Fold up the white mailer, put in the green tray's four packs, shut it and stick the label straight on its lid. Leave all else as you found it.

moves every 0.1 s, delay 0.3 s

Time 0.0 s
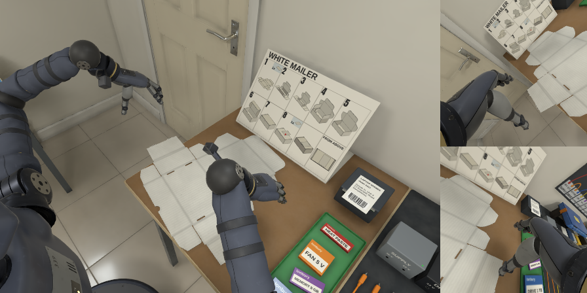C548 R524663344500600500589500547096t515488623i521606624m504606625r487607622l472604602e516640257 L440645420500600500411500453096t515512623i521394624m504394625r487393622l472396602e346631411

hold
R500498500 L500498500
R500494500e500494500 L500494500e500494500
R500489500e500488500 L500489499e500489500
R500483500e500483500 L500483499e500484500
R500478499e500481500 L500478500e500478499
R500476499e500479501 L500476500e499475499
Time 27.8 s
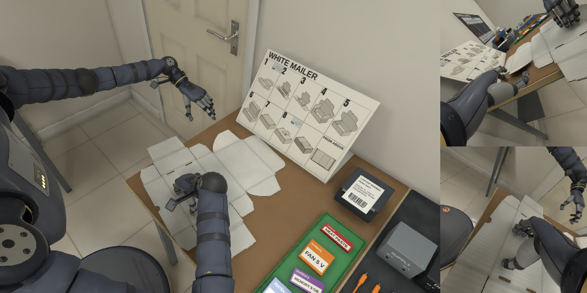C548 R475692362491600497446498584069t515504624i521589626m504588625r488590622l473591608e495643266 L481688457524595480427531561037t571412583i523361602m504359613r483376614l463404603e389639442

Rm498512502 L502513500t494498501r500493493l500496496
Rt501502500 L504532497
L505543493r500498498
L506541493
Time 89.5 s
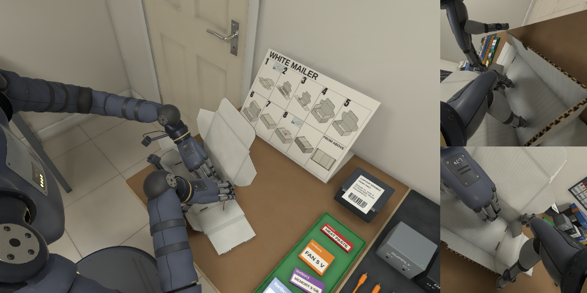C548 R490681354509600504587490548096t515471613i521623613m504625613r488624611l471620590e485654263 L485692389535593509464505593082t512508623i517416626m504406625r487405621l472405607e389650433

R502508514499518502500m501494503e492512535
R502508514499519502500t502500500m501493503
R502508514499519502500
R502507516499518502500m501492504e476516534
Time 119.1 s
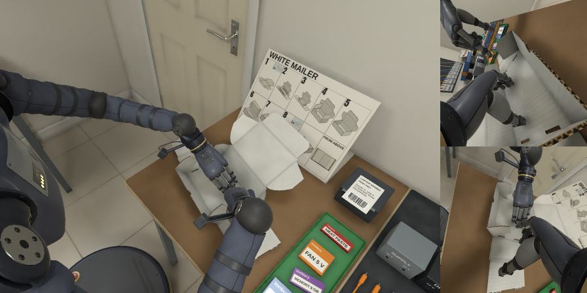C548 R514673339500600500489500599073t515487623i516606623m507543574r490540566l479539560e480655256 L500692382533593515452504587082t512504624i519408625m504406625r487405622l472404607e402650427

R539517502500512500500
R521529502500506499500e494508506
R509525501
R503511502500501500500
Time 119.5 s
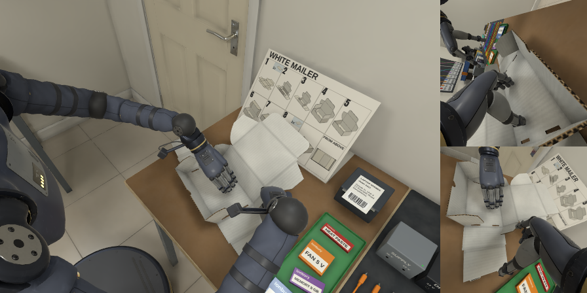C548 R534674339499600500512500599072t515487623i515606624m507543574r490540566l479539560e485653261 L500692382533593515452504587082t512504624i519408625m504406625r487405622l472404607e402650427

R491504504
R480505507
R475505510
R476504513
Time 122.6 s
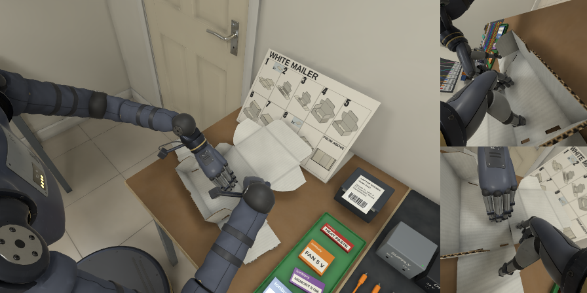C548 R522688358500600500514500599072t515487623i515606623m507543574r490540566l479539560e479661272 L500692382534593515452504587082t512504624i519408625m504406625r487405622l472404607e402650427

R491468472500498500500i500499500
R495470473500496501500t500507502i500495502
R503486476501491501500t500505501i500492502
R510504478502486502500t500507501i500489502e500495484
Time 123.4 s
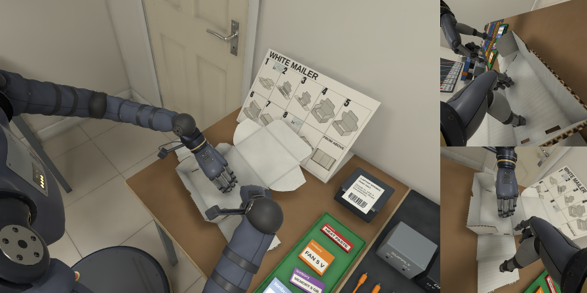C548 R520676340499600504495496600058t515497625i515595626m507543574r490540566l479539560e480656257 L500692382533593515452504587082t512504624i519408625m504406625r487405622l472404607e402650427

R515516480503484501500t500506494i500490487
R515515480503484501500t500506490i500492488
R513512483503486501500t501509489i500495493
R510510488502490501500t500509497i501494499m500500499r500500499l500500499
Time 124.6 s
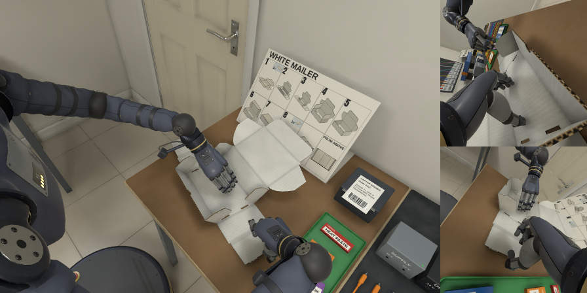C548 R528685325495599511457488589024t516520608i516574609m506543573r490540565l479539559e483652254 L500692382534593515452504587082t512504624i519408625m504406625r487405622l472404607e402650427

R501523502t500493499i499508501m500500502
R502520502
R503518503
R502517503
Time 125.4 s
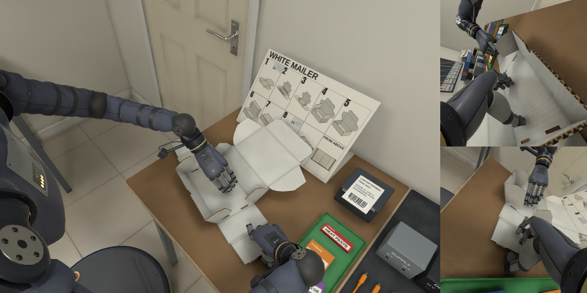C548 R527696325495599511457488589030t515516607i516579608m506543574r490540566l479539559e481655256 L500692382534593515452504587082t512504624i519407625m504406625r487405622l472404607e402650427

R496507511t501500500
R495507511
R497507509
R497506508
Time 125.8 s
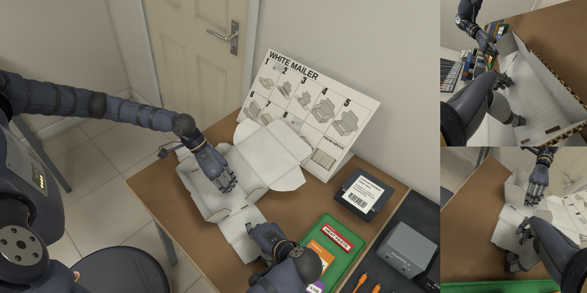C548 R527696327495599510457489590031t515515607i516579608m506543574r490540566l479539559e481655257 L500692382534593515452504587082t511504624i518408625m504406625r487405622l472404607e402650427

R498500507
R498493507
R497485509501500502500t502504499
R496481511t501505498
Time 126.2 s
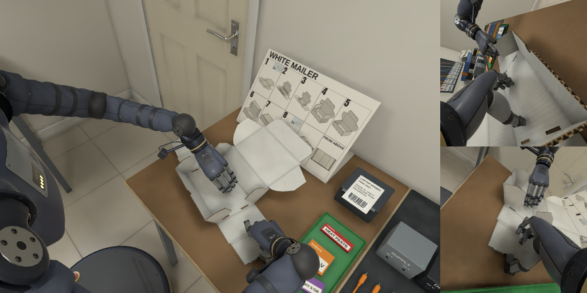C548 R526696328495599510457489590033t515513608i516579608m506543574r490540566l479539559e481655257 L500692382534593514452504588083t511505623i518408625m504406625r487405622l472404607e402650427

R494480515502500502500t501506498
R492481518504500503500 L500520505
R489483523506500505500t501506498
R489487523507500505500t501506498
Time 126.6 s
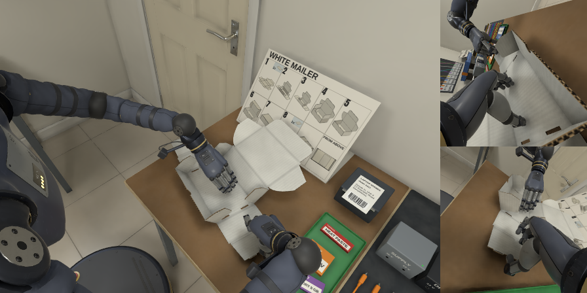C548 R525689330495599511457488590034t516512608i516579608m506543574r490540566l479539559e482654257 L500692382534593514452504588083t512505623i518408625m504406625r487405622l472404607e402650427

R499493507
R512499485501500501500
R518506473
R516514473500500500500t500499500 L500520504
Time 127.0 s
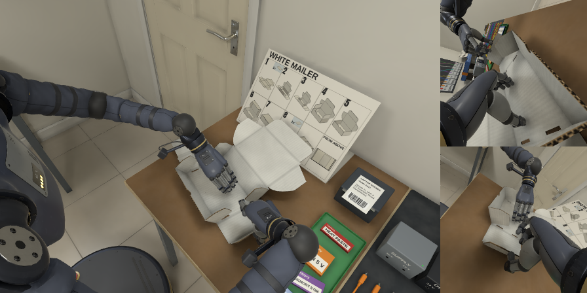C548 R521681337491598518458479588028t516518606i516579608m506543574r490540566l479539559e482655259 L500692382534593514452504587083t511505623i519408625m504406625r487405622l472404607e402650427

R510512484t500497501
R506506495 L500520504
Rt499497501
hold
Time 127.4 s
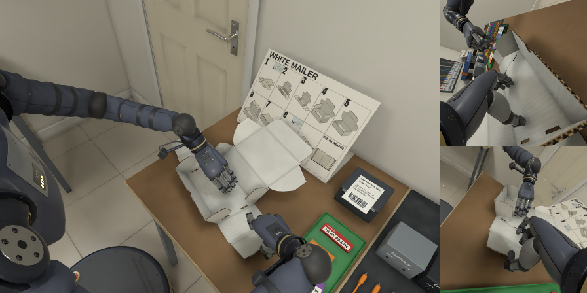C548 R526683326491598519458479588028t517518606i516579608m506543574r490540566l479539559e482653254 L500692382534593515452504587082t512504624i519408625m504406625r487405622l472404607e402650427

hold
R503502502
R503502503
R503502503
R503502503 L500520505
hold
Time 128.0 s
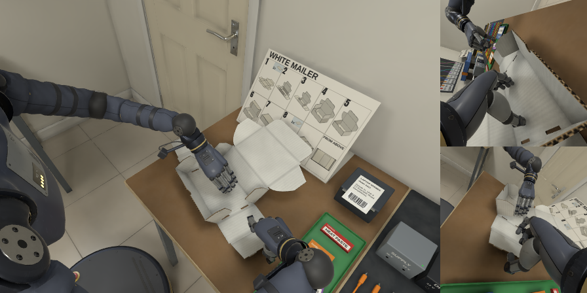C548 R527684326491598519458479588031t516515607i516579608m506543574r490540566l479539559e482653254 L500692382534593515452504587083t512504623i519408625m504406625r487405622l472404607e403650427

hold
R503517501
R504531500
R503533501500500501500
R503525502501500501500
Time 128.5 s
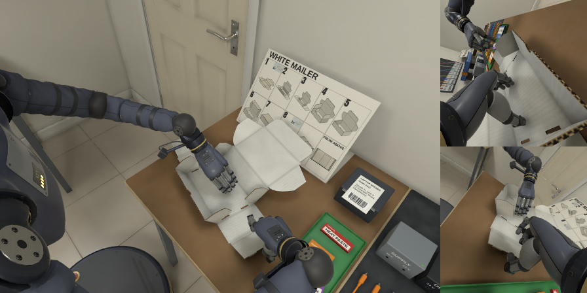C548 R527684326491598519458479588031t516515607i516579608m506543574r490540566l479539559e482654254 L500692382534593515452504587083t512504623i519408625m504406625r487405622l472404607e403650427

R502515503
R501506504
R497502510501500500500
R493500517502500501500
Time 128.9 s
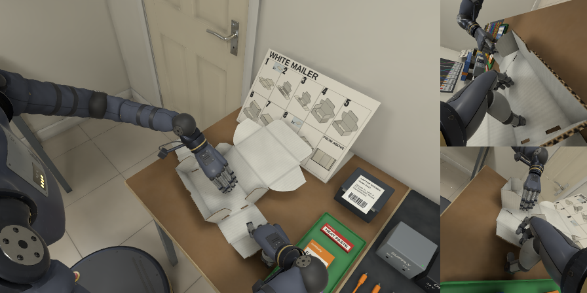C548 R527695326490598520458478588031t516515607i516579608m506543574r490540566l479539559e480656256 L500692382533593515452504587082t512504623i519408625m504406625r487405622l472404607e403650427

R493491517503500502500
R496481513503500503500
R497472511504500503500
R496469513505500503500
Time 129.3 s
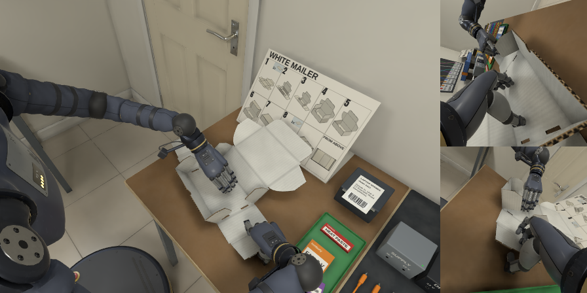C548 R524695331490597522458476587031t516515607i516579608m506543574r490540566l479539559e479657258 L500692382533593515452504587082t512504623i519408625m504406625r487405622l472404607e403650427

R495470516506500503500
R494471519505500503500
R492474521505500503500
R489477524504500503500
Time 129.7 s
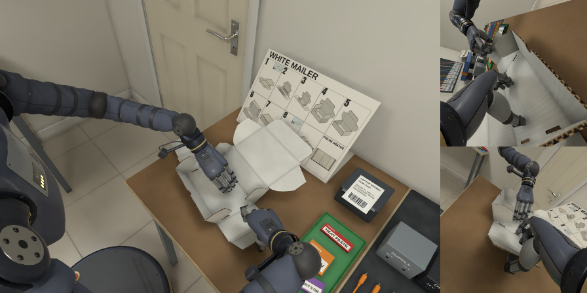C548 R521682336487595528459469586031t516515607i516579608m506543574r490540566l479539559e480657258 L500692382533593515452504588082t512504623i519408625m504406625r487405622l472404607e403650427

R487482528503500502500
R486487531502500502500
R486492532t501501500
R486495532
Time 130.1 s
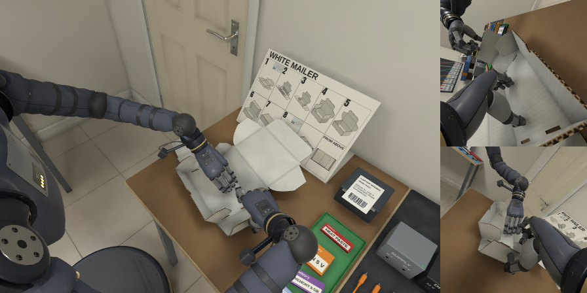C548 R517672343484593534460462583031t516515607i516579608m506543574r490540566l479539559e480657261 L500692382533593515452504588083t512504623i519408625m504406625r487405622l472404607e403650427

R487500530
R491503524
R503503501500500500500
R517501477498500499500t499500500
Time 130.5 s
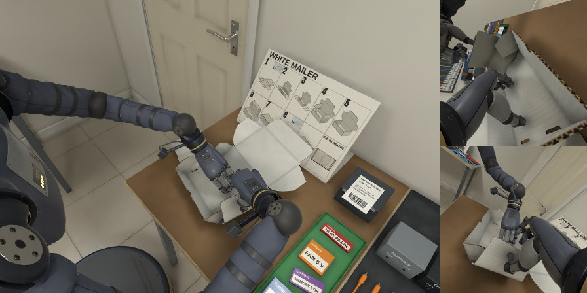C548 R510666356482592536460460583030t516516607i516579608m506543574r490540566l479539559e481659268 L500692382533593515452504588083t512504623i519408625m504406625r487405622l472404607e403650427

R525499463496500498500 L500520504
R526497462493500497500
R523492472489500496500
R519486485487500495500
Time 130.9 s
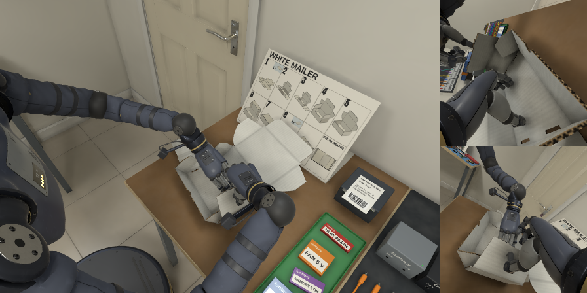C548 R511666354484593534460462583030t516516607i516579608m506543574r490540566l479539559e482657266 L500692382533593515452504588082t512504624i519407625m504406625r487405622l472404607e403650427

R512485500487500494500
R506487509489500495500
R503493509
R502499505
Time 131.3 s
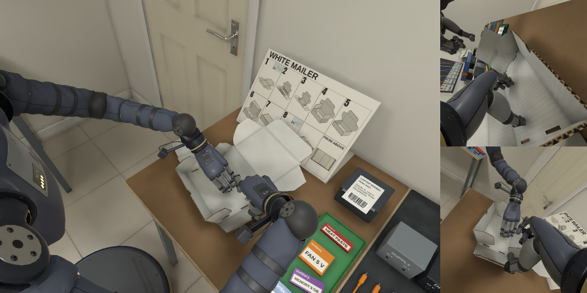C548 R519661343491598520458478588030t516516607i516579608m506543574r490540566l479539559e489650263 L500692382534593515452504587083t511504623i519408625m504406625r487405622l472404607e402650427

hold
hold
hold
hold
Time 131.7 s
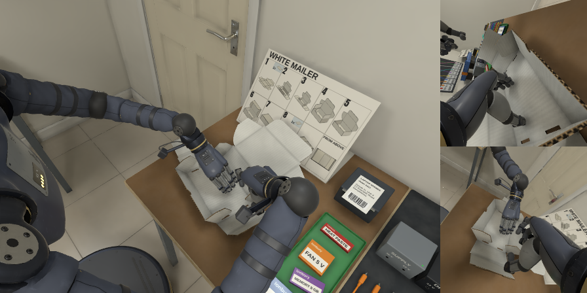C548 R519658345494599512457486589030t516516607i516579608m506543574r490540566l479539559e491648265 L500692382534593515452504587082t511504624i519407625m504406625r487405622l472404607e403650427

Rt500499501i500501502
Rt501495508i500506510m499501511r500499505l500499501
Rt502487515i502517516m498512533r499501525l502497513
Rt499478514i503521513m498541547r497527549l499509538
Rt498479508i505515507m498554538r496558548l495541546
Rt499487501m500544516r498558528l491566527
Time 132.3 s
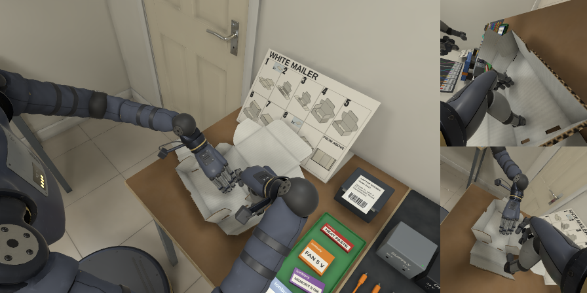C548 R519658345494599513457486589036t516513612i516583615m506543581r491539570l479538560e491648265 L500692382534593515452504588083t511504623i519407625m504406625r487405622l472404607e403650427

Ri502504499m500524501r500535507l492554505
Rt500497499i501503499m500513499r501515498l498526494
Rr500509498l500508496
hold
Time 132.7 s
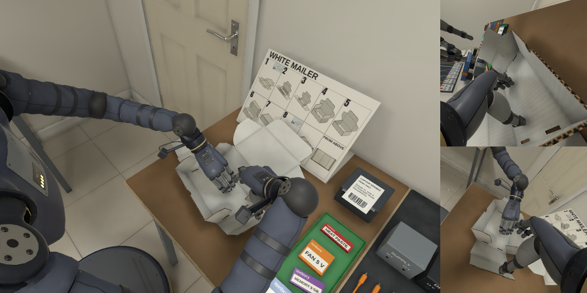C548 R519658345494599513457486589096t516490623i521603625m504599625r487597623l472596606e491648265 L500692382534593515452504587083t511504623i519407625m504406625r487405622l472404607e403650427

hold
hold
hold
hold
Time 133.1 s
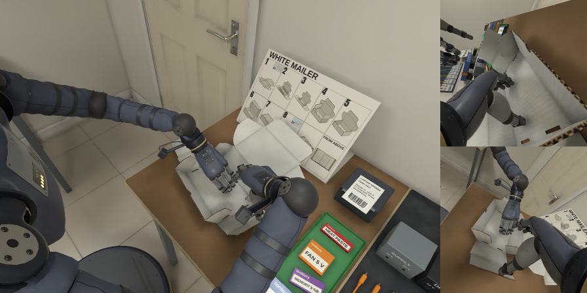C548 R519658345494599513457486589096t515488623i521606624m504606625r487606621l471604602e491648265 L500692382534593515452504588083t511504623i519407625m504406625r487405622l472404607e403650427

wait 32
Rt500506502i500494501m500495500r500494500l501497502 L499508506
L499494507
Rm500495500 L499474507
Rt500505501i500498501m500500501l500498501 L497455506499499500500
Rt500508501i500496501m500499500 L495454508498494503500t501500500i500499500
Rt500500499i500499500m500498500 L495464511496489507500t500503500i500497500m500497500r500498500l500498499
Rt500497499 L496477514495486509500t500505500i500495500m500495500r500496500l500497498
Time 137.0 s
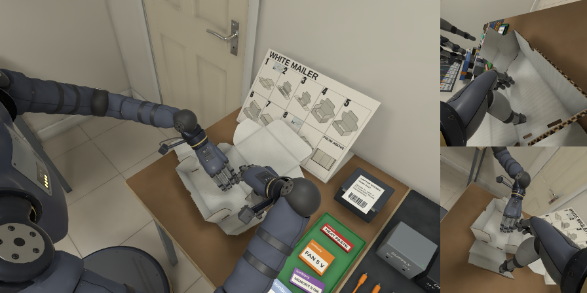C548 R520659346493599512457486589092t515493625i521600625m504601625r487601621l472601604e491648265 L500685384532594514452503588079t514500624i521406625m504406625r487405622l472404607e403646431

R501502501499500499500t500494499i500504500m500501500r500501500l500501499 L497486514495485509500m500496500
R497503506499499496500 L497490513495484509500t500505500i500496500m500495500r500495500l500495498
R492504512499498491500t500506500i500495500m500496500r500495500l500501500 L496490513495484508500t500504500i500496500m500496500r500496500l500494497
R486510522499496487500t500506500i500496500l500494503 L496492513495484508500t500504499i500496500m500496500r500496500l499494497
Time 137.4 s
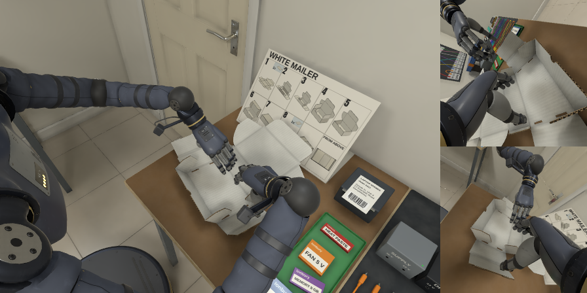C548 R520659346494599512457486589089t515495624i521598625m504600625r487600621l472600605e491648265 L498672389520597513438502578087t515504625i521402625m504402625r487402622l472404607e404641434

R481517530498496486500t500506500i500494499m500492500r500494500l500495503 L498494512496484508500t501503499i500497499m500496499r500496500l499495497
R478525536499497490500t500505500r500494500l500494503 L500496512496483507500m500497500
R478531537t500505500i500496500m500495500r500494500l500498501e487517523 L501496511497483506500t500502499i500498499r500498500l500496498
R480537534t500502500i500499500m500499500l501496502 L502497510498483505500r500499500
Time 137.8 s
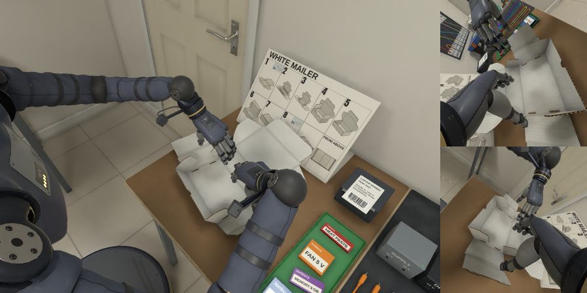C548 R517661351505599511453493588083t515498624i521596626m504597625r487597621l472600605e490649267 L496668394507599510423499564096t515509624i521397625m504398626r487398622l472400605e404640434

R484540528500500499500t500509501i500495501m500498500 L503498508498482504500t500502500m500499500r500499500
R491543516t500501500i500497500m500498500 L503499508498482504500t500501500
R496543505t500506500 L504500508499482503500
R499534500t500497500 L505500507500482503500
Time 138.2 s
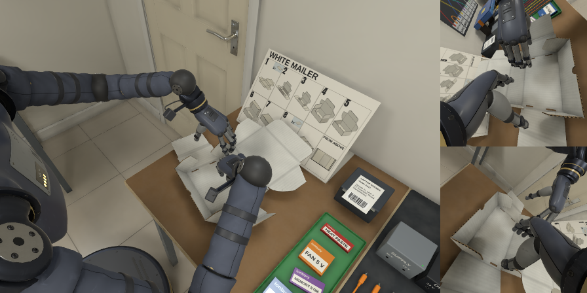C548 R508675367513599510451498587074t515503624i521592625m504592625r487590621l472593608e484656278 L496667399495600505408494540096t515511623i521399626m504395625r487394622l472397603e406639434

R500524500 L506501506500482503500
R500519500 L506501506500482503500
R500519499500500500500t500499500 L506502507500482502500
R501520498 L508503507500482502500
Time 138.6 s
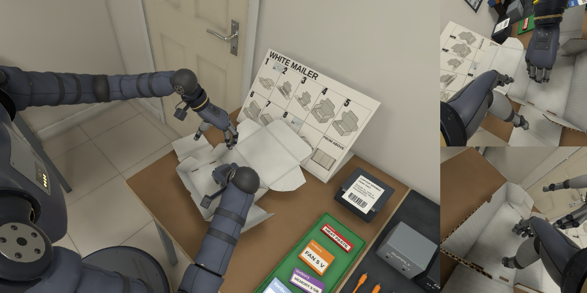C548 R506691370514599509451499587068t515507625i521589626m504590625r487590621l473592608e480660277 L498666402489599501402489514096t515512623i521399626m504394625r487394622l472396602e408639433

L510505507500482503500
Ri501502500 L511505507500482503500
Rt501502500 L510504508500482502500e509498495
Ri501503500 L508503507500485502500e508497496
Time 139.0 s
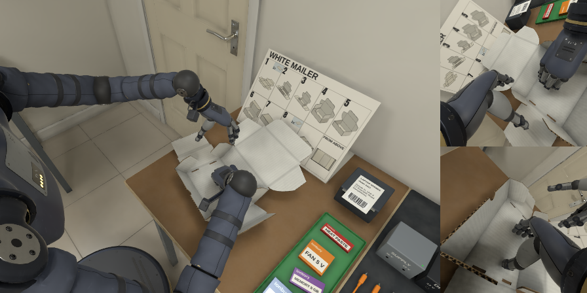C548 R505692371515598511451498587071t514503624i520588625m504590625r487590621l473592608e480660278 L499666404487599497402486487096t515512623i521399626m504394625r487394622l472396602e411639430

Rt502502500 L507503505500489502500e507497497
R502520498i502503501 L506503503500494501500
Rt502503501 L504502502
R502520498
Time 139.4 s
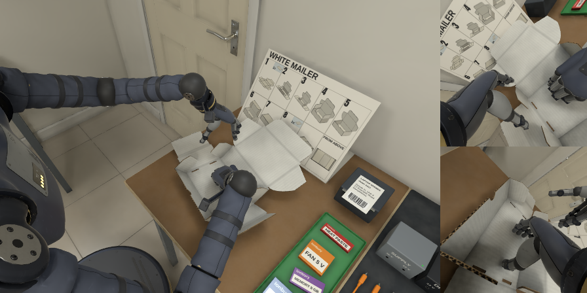C548 R506692371515598510451498587071t514503624i520588625m504590625r487590621l473592608e480660278 L502667406485599494407484466096t515512623i521399626m504394625r487394622l472396602e414638428

Rt502503501
hold
Rt502503501
Ri502504500 L504503502
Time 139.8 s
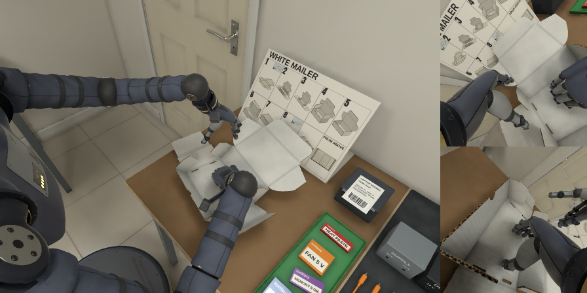C548 R506692370515598511451498587071t514503624i521588626m504590625r487590621l473592608e480661277 L502667407485599493409484461096t515512623i521399626m504394625r487394622l472396602e415638428

Rt502504501 L505504503
L505504503
hold
hold
hold
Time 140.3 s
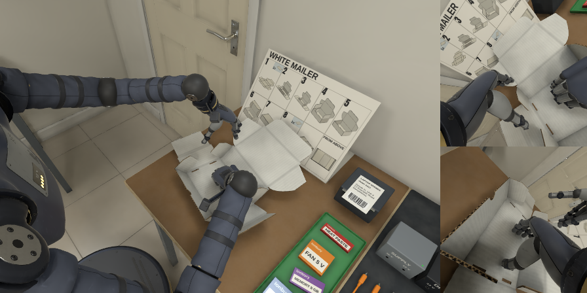C548 R506692370515598511451498587070t515504624i521589626m504590625r487590621l473592608e480661278 L503668407485599493409483461096t515512623i521399626m504394625r487394622l472396602e415638428

Lt500501500i500493498m500499500
Lt500508497i500486494m500495497r500497499l500499499
Lt498515492i500479489m500488493r500491495l499495496
Rt502504501 Lt500520487i500477484m500480486r500484490l499489492
Ri501504500 Lt501517487m500485489r501483488l497481484
Lt502510490i500490490m500489491l498485486
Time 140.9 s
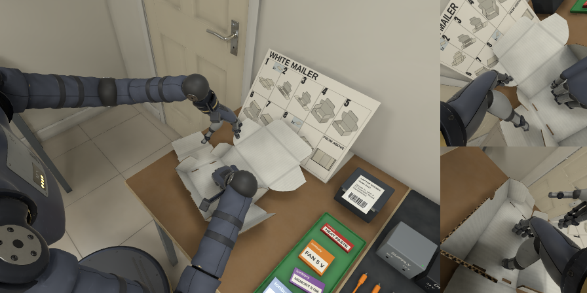C548 R506692370515598511451498587070t515504624i521589626m504590625r487590621l473592608e480660277 L503668407485599493409484461096t515516622i521392623m504391624r487392621l472396603e415638428

Lt501504495i500496495m500494495r500493493
Ri501504499 Lt498501498r500494495l499495494
Rt503503500 Lt499499500i500502501m501500500r500498498l500498498
Rt501504500i500499500m500499500 L500505499500497501500t500498501l500499499
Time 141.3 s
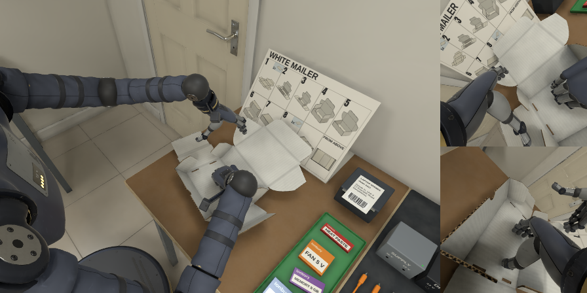C548 R506692370515598510451498587070t515504625i521589626m504590625r487590621l473592608e480660278 L503668407485599493409484461096t516536607i521371608m504373610r488374609l470379588e415638428

Rt501508500i500496501m500497500 L495510494499493502500t501495504i500504503m500502502r500503503l501502503
Rm500498500 L491513490499491503500t500499501i500501500m499500500
Rt501506501i500497501 L490514489498490503500t500494505i500504502m500502501
Rt501505501i500498501 L491513491499493502500t500500501i500500501m500502502
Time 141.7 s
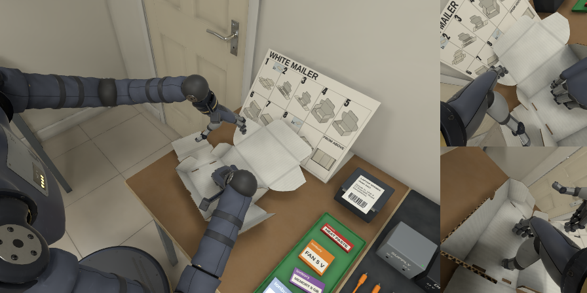C548 R506692370515598510451499587070t514504624i521589625m504589625r487590621l473592608e480660278 L501669406484598492411483457096t515534608i521373609m504372610r488371606l470377585e415639427

Rt501504500i501499500 L492513493499497502500t500497502i500501501m500502501
Rt501504500m500501500 L493512495t500490506i500506503m500505502
Rt501503500i501500500 L494511496t500501499i500500501m500500501
L491508495500500500500t500504498i500498499m500499500
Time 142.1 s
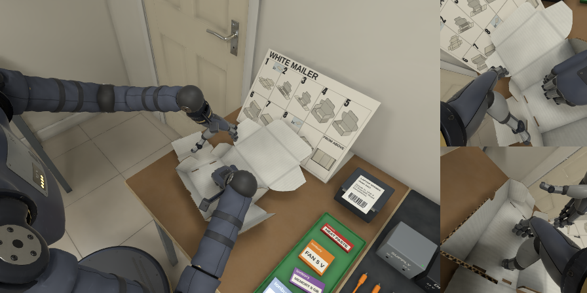C548 R506692370515598511451498587070t514503624i520588625m504588625r487590621l473592608e480661278 L496674401483598489417480449096t515531611i521374610m504373611r488373608l470379588e413643425

L487504493501500499500
Rt501503501 L484502490i500499499
L483502490
Rt501502501 L483505490m500502502
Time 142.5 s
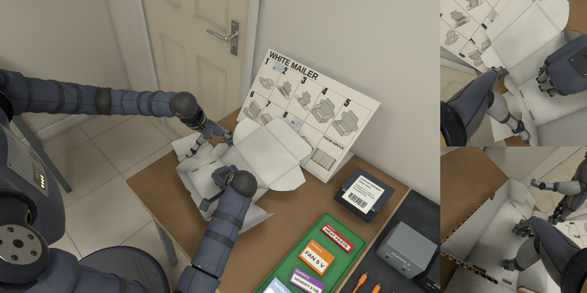C548 R506692371515598511451498587070t514503624i520588625m504588625r487590621l473592608e480661278 L492676399483598490416480449096t515531611i521375611m504373611r488373608l470379588e410645426

L484507490m500503502
L487511492501500499500m500504503
L490515494503500496500m501505503
L495517497505500492500m501505503
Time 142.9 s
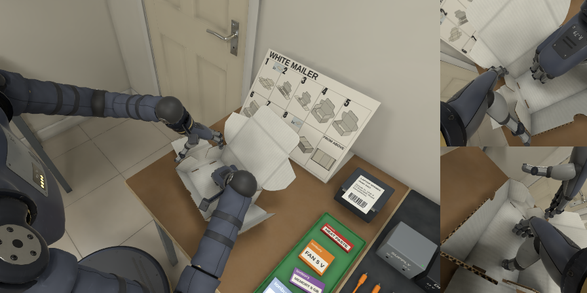C548 R506692371515598511451498587070t514503624i520588625m504588625r487590621l473592608e480661278 L483676394486599491416483448096t515533610i521374610m504370610r488373608l470379588e404649427

L498519499507500489500m501505503
L501518501507500489500e483507502
L502516500505500492500
L502512501503501496500m500503502
